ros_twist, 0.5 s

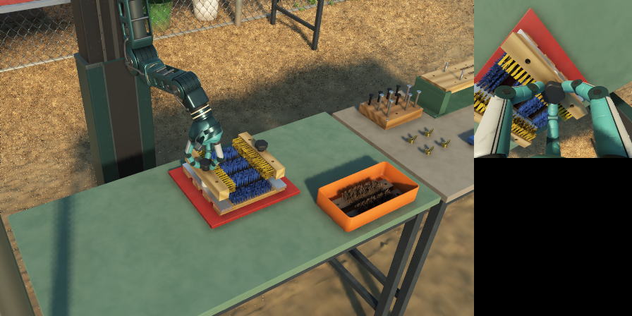R 454 24 127, 0 0 -100, -97 -26 0, 34, tips 0 -24 151, 22 13 152, -22 13 152. Base. Camera 1438 -613 1044, -63 48 -61, 58 81 4

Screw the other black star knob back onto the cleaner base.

twist: {linear: {x: 0.000, y: 0.000, z: 0.000}, angular: {x: 0.00, y: 0.00, z: 0.01}}
gripper: {position: 0.050}
thumb: {thumb_x: 0.000, thumb_y: -0.014, thumb_z: 0.002}
index: {index_x: 0.013, index_y: 0.009, index_z: 0.001}
middle: {middle_x: -0.016, middle_y: 0.009, middle_z: -0.001}
cmd_vel: {linear: {x: 0.000, y: 0.000}, angular: {z: 0.000}}
